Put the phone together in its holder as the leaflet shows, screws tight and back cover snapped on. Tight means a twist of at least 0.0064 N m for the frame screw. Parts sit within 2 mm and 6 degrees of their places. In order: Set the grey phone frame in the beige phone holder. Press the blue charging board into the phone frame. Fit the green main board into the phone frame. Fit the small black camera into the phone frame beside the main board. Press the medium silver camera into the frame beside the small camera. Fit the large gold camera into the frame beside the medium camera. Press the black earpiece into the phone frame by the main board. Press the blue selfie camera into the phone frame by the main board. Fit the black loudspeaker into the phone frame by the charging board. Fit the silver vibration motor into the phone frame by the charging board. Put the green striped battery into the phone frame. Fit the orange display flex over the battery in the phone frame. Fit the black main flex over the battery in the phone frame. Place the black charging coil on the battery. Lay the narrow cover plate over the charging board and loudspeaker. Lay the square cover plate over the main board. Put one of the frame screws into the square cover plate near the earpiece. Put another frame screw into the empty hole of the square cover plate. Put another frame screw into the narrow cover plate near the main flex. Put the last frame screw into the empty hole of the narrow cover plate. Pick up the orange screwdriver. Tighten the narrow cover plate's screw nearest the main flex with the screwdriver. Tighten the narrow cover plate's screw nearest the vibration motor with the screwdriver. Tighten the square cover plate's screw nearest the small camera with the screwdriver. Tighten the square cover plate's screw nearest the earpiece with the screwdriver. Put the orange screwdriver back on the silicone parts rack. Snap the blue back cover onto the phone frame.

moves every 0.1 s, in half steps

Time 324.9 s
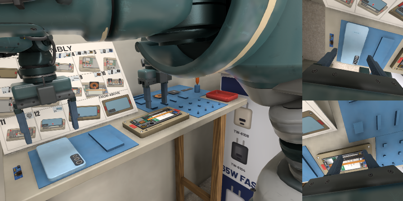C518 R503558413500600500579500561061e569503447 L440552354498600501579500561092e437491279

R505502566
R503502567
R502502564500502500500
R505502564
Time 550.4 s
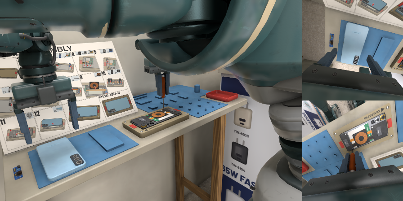C518 R509549415500600500410500455015e575506448 L440552354498600501579500561092e437491279

R500504500500540500500
R500502500500540500500
R500502500500540500500
R500504500500540500500
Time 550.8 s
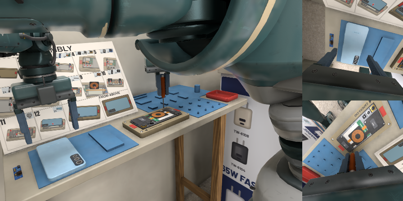C518 R509549415500600499401500487015e575507448 L440552355498600501579500561092e437491279

R500504500500542500500
R500502500500542500500
R500502500500540500500
R498504499501540498500
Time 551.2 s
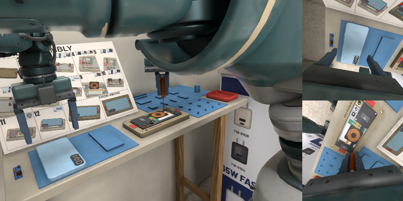C518 R510549415499600500401499517015e575508447 L440552355498600501579500561092e437491279

R498502499500540497500
R500502500498540499500
R500504500499540502500
R500502500500540500500
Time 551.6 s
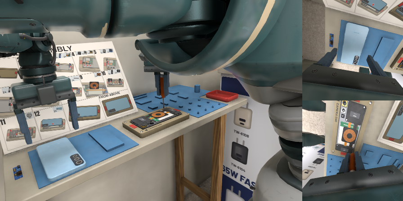C518 R510549414500600499411500545015e574510447 L440552355498600501579500561092e437491279

R501502498500540500500
R501502498500532500500
R501502498500516500500
hold
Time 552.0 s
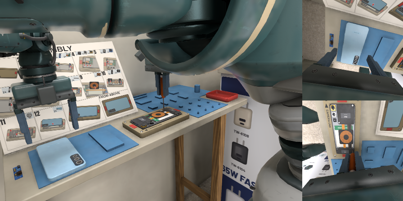C518 R510549414499600500423499564015e574511447 L440552355498600501579500561092e437491279

R500502500498500499500
hold
R501504498
hold
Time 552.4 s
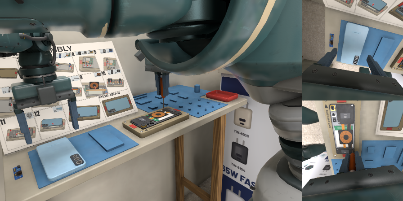C518 R510549414499600500423500564015e574511447 L440552355498600501579500561092e437491279

hold
R501502498
hold
hold
hold
hold
hold
hold
hold
hold
R501500498
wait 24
R500500500
R500498503e499486504
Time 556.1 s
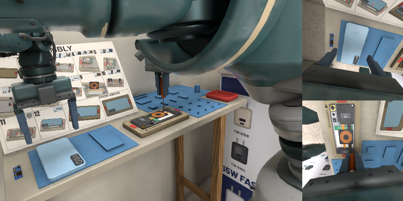C518 R510549414500600500423500564015e574511447 L440552355499600501579500561092e437491279

R500496503e500478507
R502494501500492500500
R502496501500454500500e499480504
R500498500500412500500
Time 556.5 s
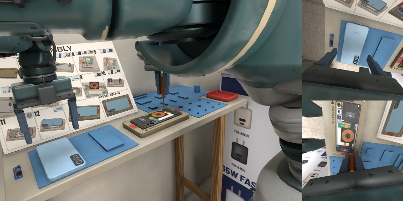C518 R510548414500600499411500545015e574507448 L440552355498600501579501561092e437491279

R499500502500392500500
R497498500500388500500
R498500499500388500500
R500500500500388500500
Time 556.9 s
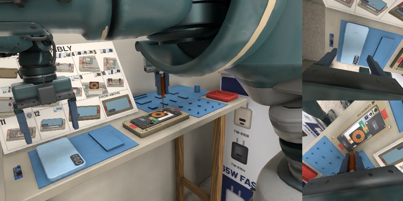C518 R509548415501600499403501476015e574504448 L440552355498600501579501561092e437491279

R501500498502386501500
R502500501499386502500
R500500500500386500500
R500500500500388500500
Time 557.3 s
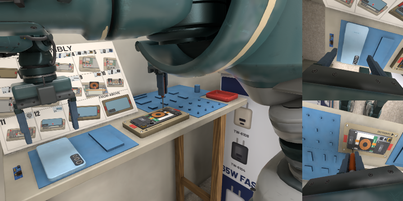C518 R508548415501600500462500407015e575502449 L440552355498600501579501561092e437491279

R498500499500388500500
R500500500500388500500
R500500500500386500500
R501500498500386500500
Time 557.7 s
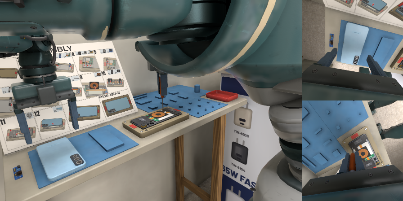C518 R507548414500600501542500409015e574500449 L440552355498600501579500561092e437491279

R500498500500388500500
R500498500500386500500
R500500500500388500500
R500500500500388500500
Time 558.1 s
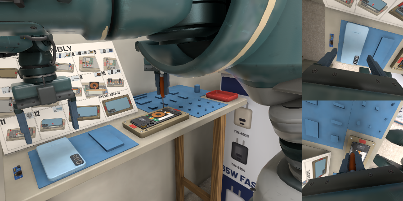C518 R507548413500600501595500470015e575498449 L440552355498600501579500561092e437491279

R500500500500388500500
R499500502498388499500
R499500502498388499500
R500500500500386500500
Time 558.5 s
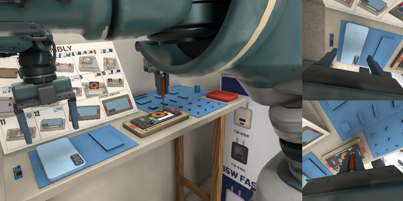C518 R508548412500600500587500550015e575497450 L440552355498600501579500561092e437491279

R501500498502386501500
R500500500500396500500
R499500502500434500500
R499500504
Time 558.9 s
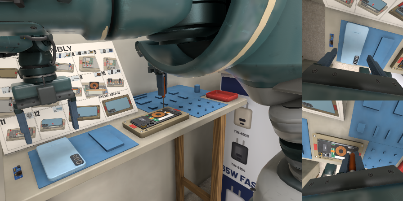C518 R509548413499600500543500590015e574496450 L440552355499600501579500561092e437491279

R500502503500496500500
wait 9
R500502500
R500504500
R500506500
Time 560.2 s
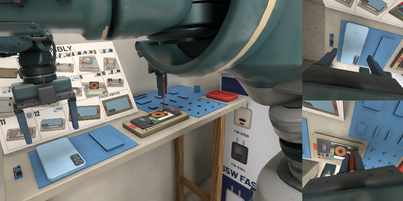C518 R509549413500600500543500590015e575496450 L440552355498600501579500561092e437491279

R500506500500508500500
R499506502500524500500
R500504500500536500500
R500504500500540500500
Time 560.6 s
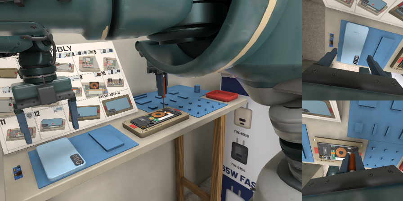C518 R509549413500600500556500583015e575496450 L440552354498600501579500561092e437491279

R500504500500540500500
R502502501500540500500
R502502501500540500500
R502504501500540500500
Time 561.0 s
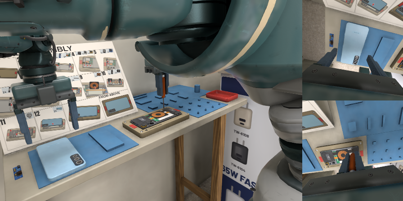C518 R509549413500600500577500564015e575497450 L440552354499600501579500561092e437491279

R502504501500540500500
R502504501500540500500
R502502501500540500500
R502502501500540500500
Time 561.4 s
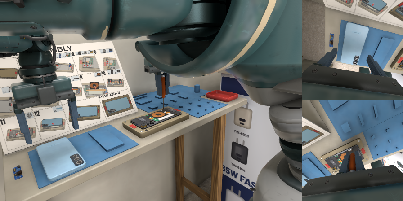C518 R508549413499600500592501539015e575498450 L440552354498600501579500561092e437491279

R500504500501540498500
R500504500501540498500
R500502500500540500500
R501502498500540500500
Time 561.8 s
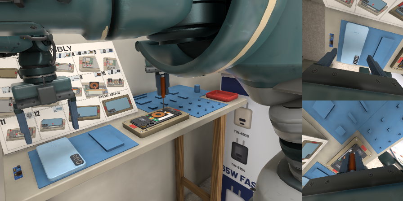C518 R508549413500600501599500510015e575498450 L440552354498600501579500561092e437491279

R501504498500540500500
R503504500500540500500
R502502501498540499500
R502502501498540499500
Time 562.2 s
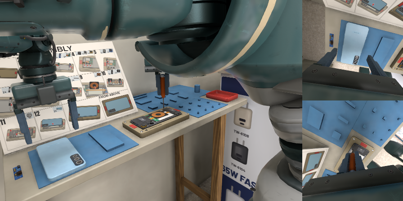C518 R508549413500600501598500481015e575499450 L440552354498600501579500561092e437491279

R500504500500538500500
R500504500500540500500
R500504500500540500500
R500502500500540500500
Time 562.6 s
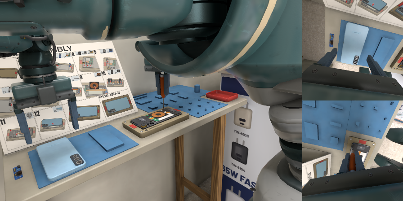C518 R508549414500600500589500453015e575499450 L440552354498600501579500561092e437491279

R500502500500538500500
R500502500500540500500
R501504498500540500500
R501502498500540500500
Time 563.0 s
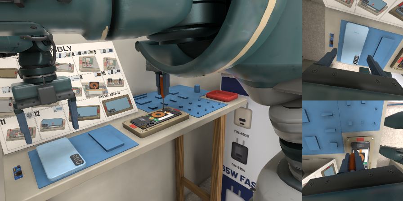C518 R508549414500600500571500430015e575500449 L440552354498600501579500561092e437491279

R500502500500538500500
R500502500500540500500
R500504500500540500500
R500504500500540500500
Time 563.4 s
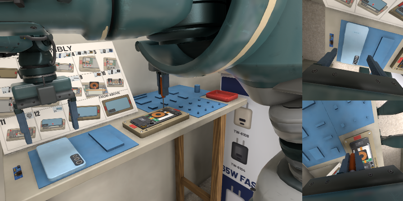C518 R508549414500600500548500412015e575501449 L440552354498600501579500561092e437491279

R500502500500538500500
R500502500500540500500
R500502500500540500500
R500504500500540500500
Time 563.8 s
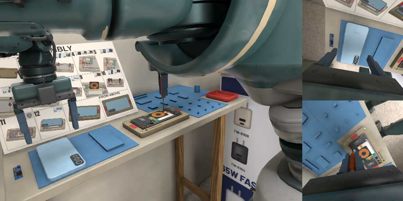C518 R508549415500600500521500402015e575501449 L440552354498600501579500561092e437491279

R498502499501538498500
R498502499501538498500
R500502500500540500500
R502504501499540502500
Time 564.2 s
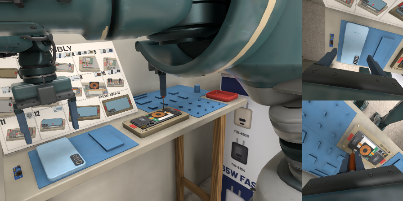C518 R508549415501600500496500400015e575502449 L440552355498600501579500561092e437491279

R500502500500540500500
R500502500500540500500
R500504500500540500500
R500502500500538500500
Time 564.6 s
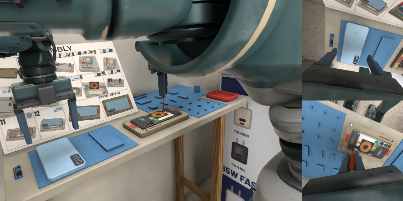C518 R508549415500600500463500407015e575503449 L440552354498600501579500561092e437491279

R498502499501538498500
R498504499501540498500
R498504499500540500500
R500502500499538502500
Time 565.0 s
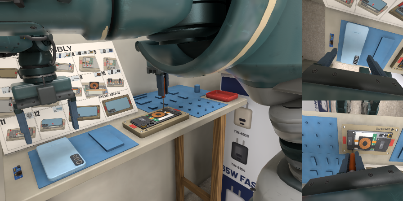C518 R509549415501600500438500421015e575504449 L440552354498600501579500561092e437491279

R500502500500540500500
R500502500500540500500
R500502500500538500500
R500504500500538500500
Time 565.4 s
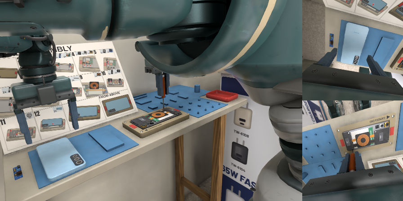C518 R509549415500600499419500442015e575505448 L440552354498600501579500561092e437491279

R500502500500540500500
R499502502500540500500
R499502502500538500500
R499504502500538500500
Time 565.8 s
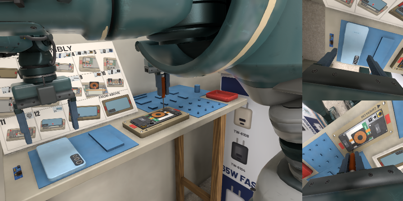C518 R509549415500600499405500468015e575506448 L440552354498600501579500561092e437491279

R497504500501540498500
R498502499501540498500
R500502500502540501500
R500502500502538501500
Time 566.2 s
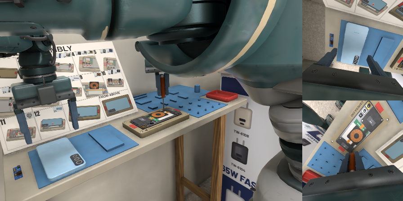C518 R509549415500600500400500497015e574506448 L440552355498600501579500561092e437491279

R500502500500538500500
R500502500500540500500
R500504500500540500500
R499502502500538500500
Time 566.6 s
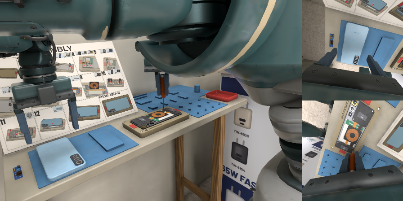C518 R510549414500600500403500522015e574507448 L440552355498600501579500561092e437491279

R499502502500540500500
R500504500500540500500
R500504500500540500500
R500502500500538500500
